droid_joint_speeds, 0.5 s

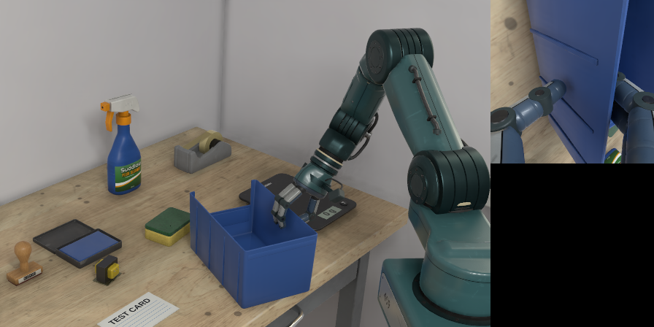R joints 92 -14 48 102 47 48 -139, 243 -424 88, 51 22 -83, 76 32 56, 13, tips 0 -12 119, 10 15 121, -10 15 121. Torso joints 805. Camera 488 902 862, -11 -89 -44, -99 9 5

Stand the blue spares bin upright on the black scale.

[0.00, 0.00, 0.01, -0.01, 0.00, 0.00, 0.00, 0.84, 0.000, -0.009, 0.007, 0.000, 0.002, 0.005, 0.000, 0.002, 0.005, 0.000]
